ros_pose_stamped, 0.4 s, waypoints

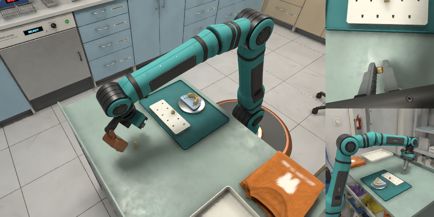R 692 -177 70, -42 -7 -90, -15 99 -1, 13. Camera 1004 286 732, -47 -50 -72, -72 69 -1
pose: {position: {x: 0.6917, y: -0.1769, z: 0.0701}, orientation: {x: 0.072, y: -0.973, z: 0.019, w: 0.218}}
gripper: {position: 0.0134}

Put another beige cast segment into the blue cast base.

pose: {position: {x: 0.6500, y: -0.1681, z: 0.0927}, orientation: {x: -0.178, y: -0.959, z: -0.037, w: 0.216}}
gripper: {position: 0.0003}
